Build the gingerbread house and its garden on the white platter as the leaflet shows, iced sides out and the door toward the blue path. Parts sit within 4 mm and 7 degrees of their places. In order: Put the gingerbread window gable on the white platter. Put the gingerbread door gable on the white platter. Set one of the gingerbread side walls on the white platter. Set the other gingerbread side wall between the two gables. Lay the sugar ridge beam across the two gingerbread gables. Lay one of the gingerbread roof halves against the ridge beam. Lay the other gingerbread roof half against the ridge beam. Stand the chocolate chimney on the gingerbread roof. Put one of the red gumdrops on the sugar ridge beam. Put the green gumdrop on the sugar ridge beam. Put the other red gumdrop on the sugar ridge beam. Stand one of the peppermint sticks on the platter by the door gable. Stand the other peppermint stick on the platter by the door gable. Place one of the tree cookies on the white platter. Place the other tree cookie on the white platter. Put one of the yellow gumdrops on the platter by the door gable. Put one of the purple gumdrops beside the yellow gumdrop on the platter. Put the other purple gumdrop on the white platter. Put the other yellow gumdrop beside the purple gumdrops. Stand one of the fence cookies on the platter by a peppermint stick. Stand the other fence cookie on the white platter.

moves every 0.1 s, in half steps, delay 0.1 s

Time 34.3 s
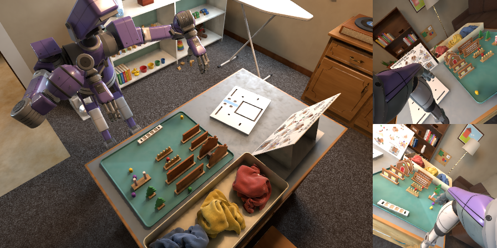C549 R415689434500600500560500420096t515488623i521606624m504606625r487607622e347666407 L511677498500600500439500580096t515512623i521394624m504394625r487393622e487672578

hold
B500501500
B501504500
B502508500
B503513500
B505517500
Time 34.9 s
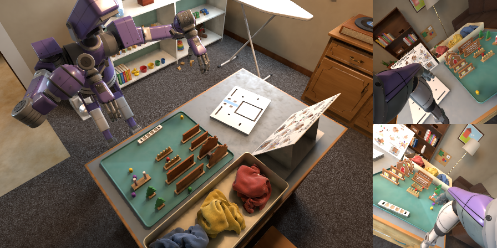C549 R416689434500600500560500420096t515488623i521606624m504606625r487607622e348666407 L513677499500600500439500580096t515512623i521394624m504394625r487393622e489672579

B506521500
B506525500
B507528500
B508530500
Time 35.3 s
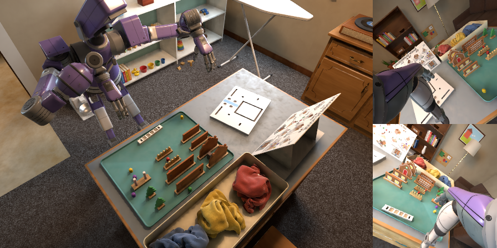C549 R425689438500600500560500420096t515488623i521606624m504606625r487607622e356666411 L521677502500600500439500580096t515512623i521394624m504394625r487393622e497672582

B508533500
B509535500
B509536500
B510538500
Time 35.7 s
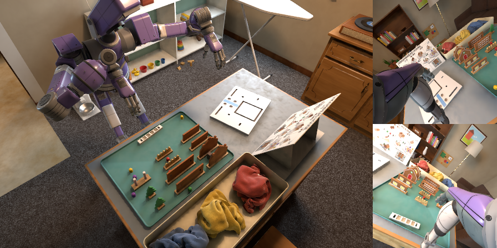C549 R438689443500600500560500420096t515488623i521606624m504606625r487607622e369666416 L534677508500600500439500580096t515512623i521394624m504394625r487393622e510672588

B510539500
B510539500
B510539500
B510538500
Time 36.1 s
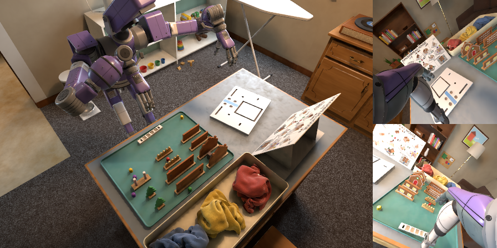C549 R454689450500600500560500420096t515488623i521606624m504606625r487607622e385666423 L550677515500600500439500580096t515512623i521394624m504394625r487393622e526672595

B509537500
B509535500
B509533500
B508531500
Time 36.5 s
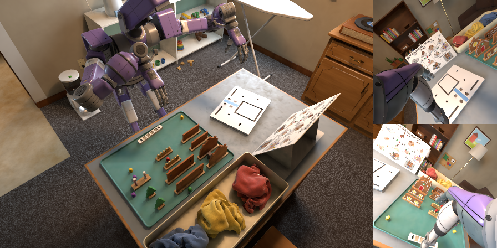C549 R469689456500600500560500420096t515488623i521606624m504606625r487607622e400666429 L565677521500600500439500580096t515512623i521394624m504394625r487393622e541672601

B507528500
B506525500
B505521500
B504516500
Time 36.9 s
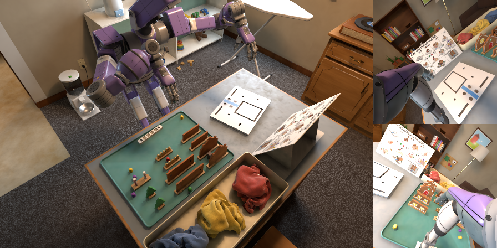C549 R479689461500600500560500420096t515488623i521606624m504606625r487607622e412666434 L575677525500600500439500580096t515512623i521394624m504394625r487393622e553672606

B504513500
B503509500
B501505500
hold
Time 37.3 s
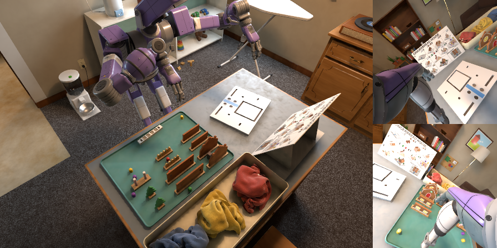C549 R486689463500600500560500420096t515488623i521606624m504606625r487607622e417666436 L582677528500600500439500580096t515512623i521394624m504394625r487393622e558672608

hold
hold
hold
hold
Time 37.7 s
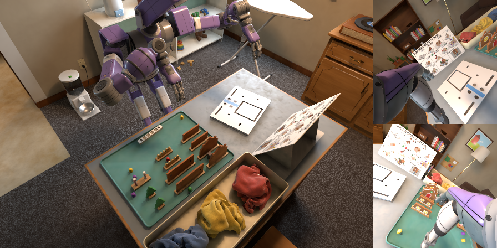C549 R486689464500600500560500420096t515488623i521606624m504606625r487607622e417666437 L582677528500600500439500580096t515512623i521394624m504394625r487393622e558672608

hold
hold
R507502493t500501500i500499500r500499500
R515504482t500507502i500496501m500498500r500495500e492490499
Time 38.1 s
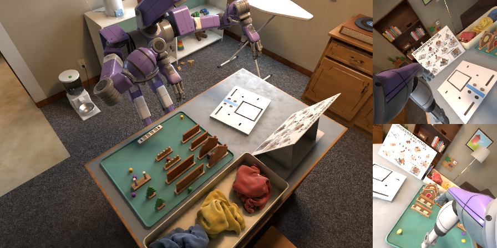C549 R486689464500600500560500420096t515488623i521606624m504606625r487607622e417666437 L582677528500600500439500580096t515512623i521394624m504394625r487393622e558672608

R528510466500498500500t500501501i500499501r500498500e486478500
R538514452t500505501i500495501m500495500r500495500e486474500
R548518441t500505500i500493500m500495500r500495500
R556520432500498500500t500508500i500493500m500493500r500493500
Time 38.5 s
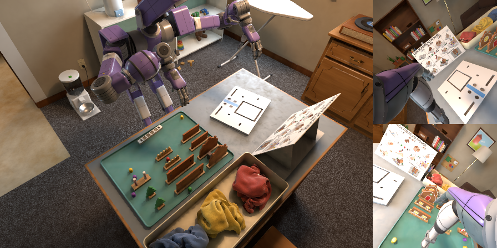C549 R493691456499600500561500421094t515492624i521600626m504603625r488602622e416663437 L582677528500600500439500580096t515512623i521394624m504394625r487393622e558672608

R558524432t500508500i500494499
R556524430498496498500t500507499i500498499m500493500r500494500
R554524430t500507499i500496500m500490500
R556522432t500504500i500493500m500493500r500493500
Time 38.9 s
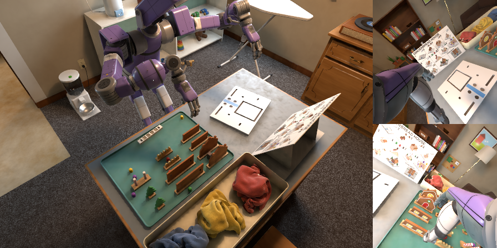C549 R505696441499600500563501422076t515502624i521593625m504595625r488594622e419665437 L582677528500600500439500580096t515512623i521394624m504394625r487393622e558672608

R560522431500498498500t500505500i500495500m500491500r500490500
R560524433t500507500i500494500m500493500r500488500
R558524432498498500500t500510500i500491500m500489500r500490500
R558522432498496500500t500511500i500493500m500494500r500495500
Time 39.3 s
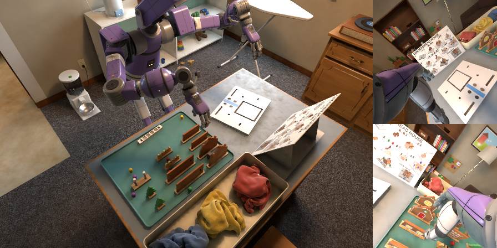C549 R517701426499600501564501423060t515510625i521586625m504584625r488582622e426667438 L582677528500600500439500580096t515512623i521394624m504394625r487393622e558672608

R558524430t500509500i500490500m500495500r500495500
R556528432t500503500i500495500m500495500r500495500
R551534437t500503500i500495500m500495500r500495500
R544534444498498498500t500503500i500496500m500495500r500496500
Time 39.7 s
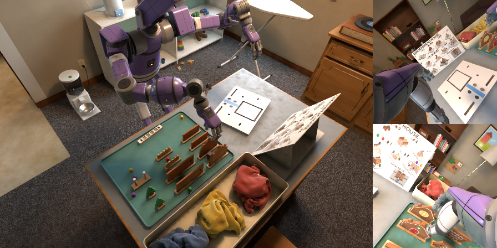C549 R529706412499600500565501424042t515519625i521576625m504576625r488576622e437668441 L582677528500600500439500580096t515512623i521394624m504394625r487393622e558672608

R536532455t500506499m500499499r500497500
R528526466t501515497i500491499m500496499
R520518477t500502500i500498500m500499500
R512512486t500507499i500495499m500496500
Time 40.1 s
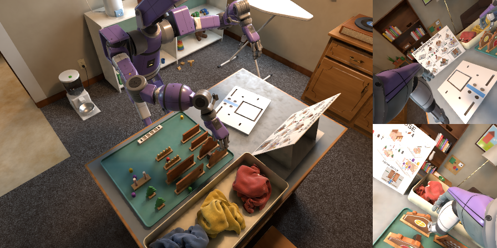C549 R535712403500600500566500425026t516529623i521569625m504572625r488572622e447669445 L582677528500600500439500580096t515512623i521394624m504394625r487393622e558672608

Rt499493501i500503500m500500501
hold
hold
R500506500
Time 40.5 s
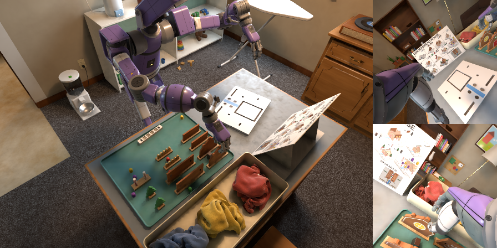C549 R536713402500600500566500425031t515524624i521570625m504571625r488572622e450670446 L582677528500600500439500580096t515512623i521394624m504394625r487393622e558672608

R500512498r500499500
R498522498
R498530498t500501501i500499501m500499500r500499500
R498540498t501504500i500499500
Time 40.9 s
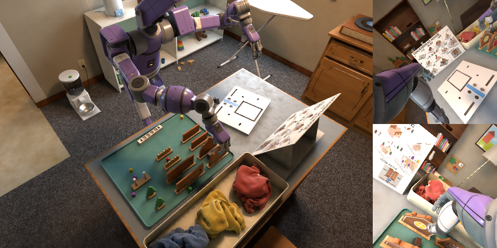C549 R536716401500600500566500424033t515523624i521571625m504571626r488571622e450671446 L582677528500600500439500580096t515512623i521394624m504394625r487393622e558672608

R501544496t500501500i500499500m500498500r500499500
R501544496i500499500
R501538496t500499500r500499500
R500530498i500499500
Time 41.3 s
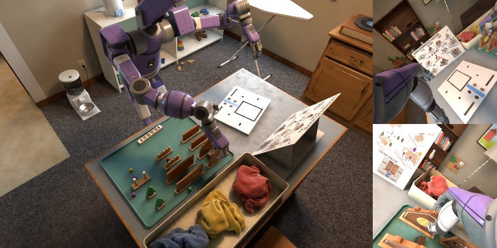C549 R536725401500600500566500424030t515524624i521570625m504569626r488570622e450675447 L582677528500600500439500580096t515512623i521394624m504394625r487393622e558672608

R500524498
R500516500
R500510500
R500506500
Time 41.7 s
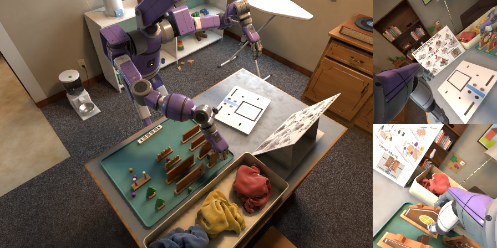C549 R536730400500600500566500425030t515524624i521569625m504569625r488570622e451677448 L582677528500600500439500580096t515512623i521394624m504394625r487393622e558672608

hold
hold
Rt500502500i500497500m500497500r500497500
Rt500504500i500495500m500495500r500495500
Rt500504500i500495500m500495500r500495500
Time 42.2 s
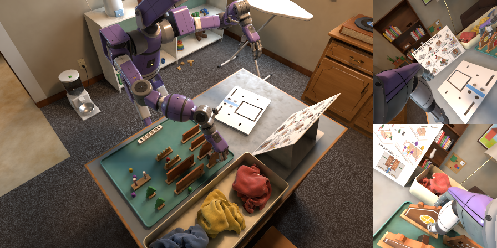C549 R536730400500600500566500424030t515524624i521569625m504569625r488570622e451678448 L582677528500600500439500580096t515512623i521394624m504394625r487393622e558672608

Rt500504500i500495500m500494500r500495500
Rt500504500i500495500m500494500r500495500
Rt500504500i500495500m500494500r500495500
Rt500504500i500495500m500494500r500495500
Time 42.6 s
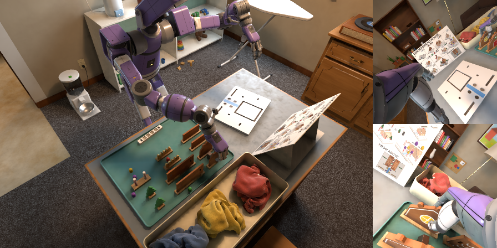C549 R536730400500600500566500424017t515529624i521562625m504561626r488563622e451678448 L582677528500600500439500580096t515512623i521394624m504394625r487393622e558672608

Rt500504500i500495500m500494500r500495500
Rt500504500i500495500m500494500r500495500
Rt500504500i500494500m500495500r500495500
Rt500501500m500498499r500494500
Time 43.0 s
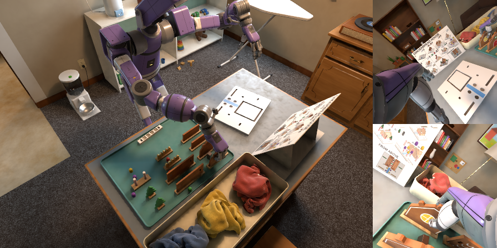C549 R536730400500600500566500424007t515533624i521556626m504555626r488556622e451678448 L582677528500600500439500580096t515512623i521394624m504394625r487393622e558672608

Rt501512496i500494497m500496497r500494500
Rt503525490i499489494m500493496r500495498
Rt504534484i499485492m501491495r501495497
Rt504532485r501494497
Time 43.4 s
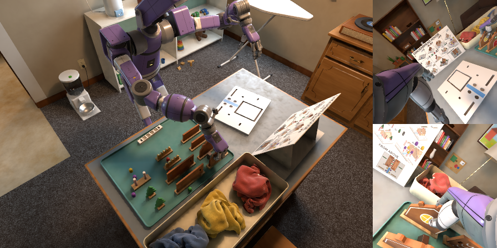C549 R536730400500600500566500425003t515534624i521552625m504553625r487552623e451678448 L582677528500600500439500580096t515512623i521394624m504394625r487393622e558672608

Rt504532485i498484493m501490495r501494498
R500498500r501495498
R498496502r501494497
R498492502
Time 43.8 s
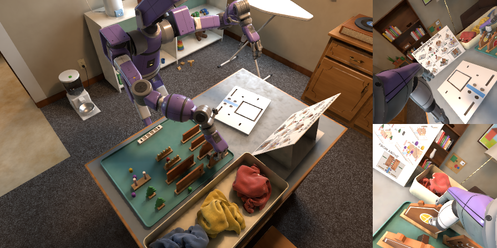C549 R536730400500600500566500425002t516535624i525552625m505552625r487552622e451678448 L582677528500600500439500580096t515512623i521394624m504394625r487393622e558672608

R498490502
R500490502
R500490502
R500488500
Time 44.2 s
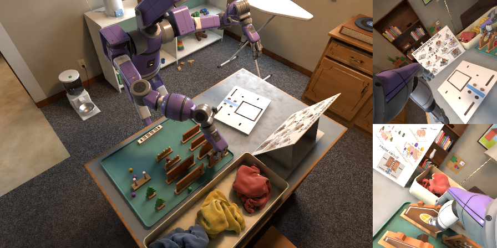C549 R536729401500600500566500425002t517535624i525551625m505552625r488551622e450677447 L582677528500600500439500580096t515512623i521394624m504394625r487393622e558672608

R500488500i495484492m500492496
R500490500
R500492500
R500492500r500499500
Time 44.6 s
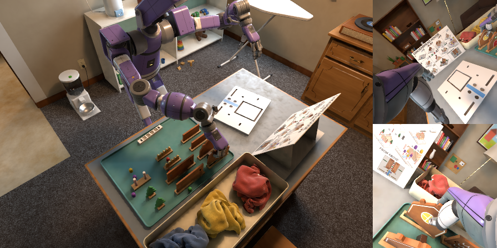C549 R536726401500600500566500425001t516536624i517554625m504551625r488548620e450676447 L582677528500600500439500580096t515512623i521394624m504394625r487393622e558672608

hold
hold
Rt502530486r500499500
hold
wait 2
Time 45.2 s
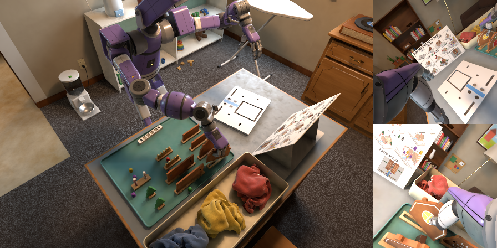C549 R536725401500600500566500424001t516537624i516554625m504551625r488547620e450675447 L582677528500600500439500580096t515512623i521394624m504394625r487393622e558672608

Rt501530486i503480491m501493497r500498499 Li501500500r500508501
Li502500500m501500500r500538496
Li502500500m502500500r502563471
R500498500 Lr502554450
Rt499530486i498481491r501496498 Lr503528454
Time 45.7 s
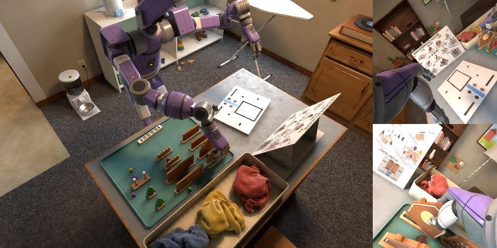C549 R536725401500600500566500424002t517536624i522554626m505552625r487548621e450675447 L582677528500600500439500580096t515512623i523395624m505394625r487433616e558672608

Lr501505473
hold
Lr500499495
R500496500 L498500500500502500500
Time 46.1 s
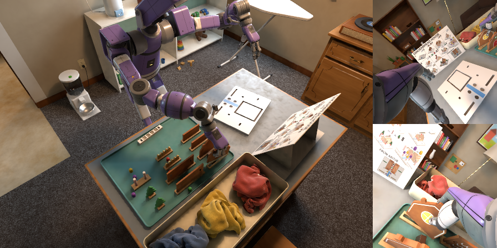C549 R536725401500600500566500424002t516536624i521554626m505552625r487548621e450675447 L582677528500600500439500580096t515512623i523394624m506394625r490460568e558672608

R500492500 L496500497498506498500
R500482500 L491502492497512495500t500498501i501501501m500501500
R500470502 L486504488495518495500
R500456500t498530486m500493496r502495498 L481504483495524493500t500499500i500503501
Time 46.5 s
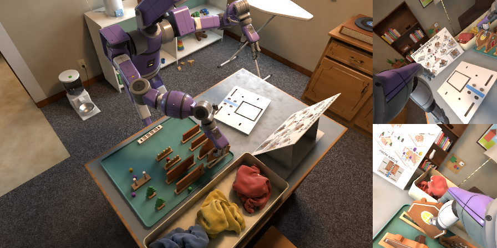C549 R536723401500600500566500424002t516536624i521554626m505552625r487548621e450675447 L581677527502600499443502582096t515512623i523394624m506394625r490460566e558673608

R498448500 L477504480493530491500t500499500m500502500
R498446500 L475504478493532491500t500497501m500501500
R498444500 L473504477493532491500t500492502i500501500m500503500r500500499
R500444500 L473504477491532490500t500497501i500499500r500500501
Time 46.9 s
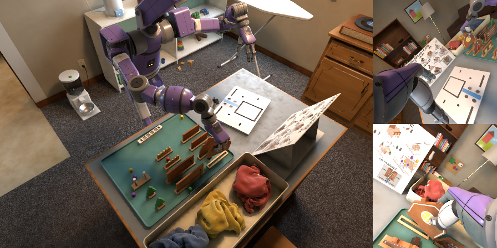C549 R536713401500600500565500424002t516536624i520554626m504551625r488548621e449670446 L577678523507600494461509592096t515510624i523399626m506396625r490460566e558678607

R500442500 L475506480491534490500t500496501r500500501
R499444504 L477506480491534490500t500489502i500501501m500506501r500500498
R498444510500496500500 L477504480493532491500t500499499i500500499m500504500r500500499
R494452521500492498500 L475506478493532491500t500500499m500505500
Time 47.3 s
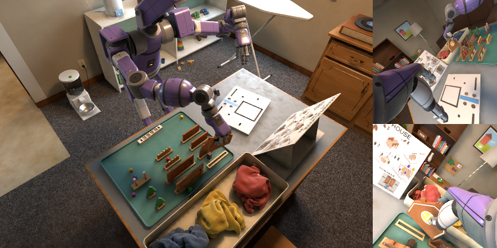C549 R535701401500600500566500424002t516536624i520554626m504551625r489548621e449663446 L572679518512598485486516598088t515503626i523400626m506399625r490460566e558684604

R490468535500488498500 L475506478493532491500i501501499r500500501
R487482544498484498500 L475504478491532490500t500500499i500504500m500503500r500500501
R486492550498482498500 L477504480491532490500t500494501i500503501m500503500
R485500554500482498500t497529486m500494497r500495497 L475506480493534491500t500499500i500501500m500502500
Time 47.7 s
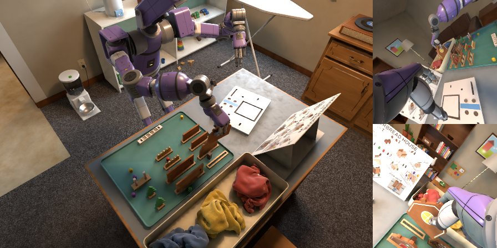C549 R534694408502600499572498430001t516536624i520554626m504551625r489548621e444661443 L567680513514596477510521597084t515502625i524403626m506404625r490460566e558688602

R485502554500482498500 L475506480493532491500t500496500i500501500m500502500
R487504557500482498500 L475506478491532490500t500488500i500506500m500506500r500500498
R487506557500482498500 L476506476491532492500t500499500i500502500m501502500r500500501e501522470
R487504555500482500500 L475504478493532493500t500501500i500503500m501502500r500500501
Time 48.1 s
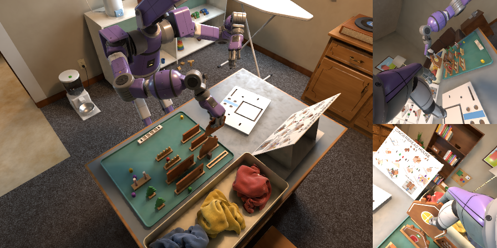C549 R531694420504600498580496440002t516536624i520554626m504551625r488548621e436663440 L561681508515594468535525590074t515496625i523406626m506408625r490460566e558691598

R487502553500482500500r501494497 L477504480493532491500t500501500i500499500m500501500r500500501
R487502555500480498500 L477506480492534489500t500490499i500503500m500505499r500500498
R487502553500480498500 L477506480491532490500t500499500m500502500r500500499
R487504555498482498500e482516497 L477504478493532491500t500500499m500502500
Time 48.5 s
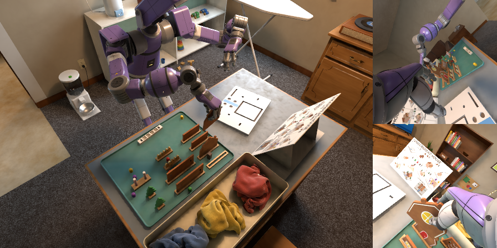C549 R528695431505600498587495452002t516536624i520554626m504551625r487548621e431665439 L556682504512591460557527578068t515493625i523408626m506411625r490460566e558695592

R487504555498482498500 L479504478493532491500i500502500r500500501
R485504552500482498500r502493497 L477504478493532491500t500499500i500503500m500503500
R483504552500482498500 L475506478493532491500
R484502550500482498500 L477506478491532490500t500497500i500502499m500503500
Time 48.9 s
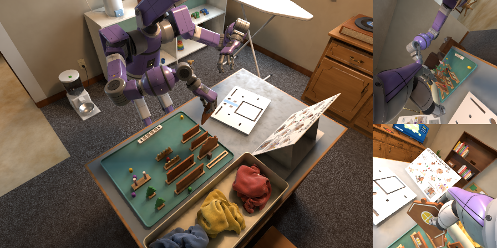C549 R525696443507600498593492464002t516536624i520554626m504551625r487547621e427668438 L551683499508588453576526560065t515492624i523412626m506413625r490460566e559697585

R486502546500484498500 L477504480491532490500i500503500m500502500
R489502541500486500500 L477504478493532491500t500497500i500504500m500503500
R493502533500488500500 L477506478493532491500t500495500i500503500m500503500
R494502523500490500500t496529486m500495498r502492496 L478506476493534491500t500486499i500506500m500507499r500500498
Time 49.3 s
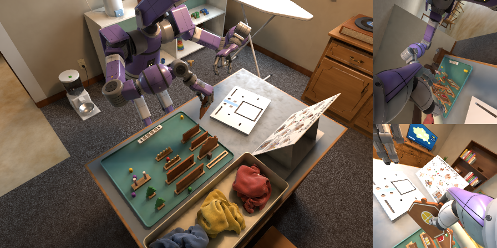C549 R522696453509600498597491476002t516536624i520554626m504551625r487547621e425669438 L546684494502585447589522539058t516489624i523416626m506416625r490460566e559698577

R495500515 L477506478491532490500t499499500i500503500m500502500r500500501
R497498508500498500500 L479506478491532490500t500494500i500505500m500504500r500500499
L479506478493532491500t500504501i500501500m500500501r500500501
R500500500 L479506478493532491500t500499500
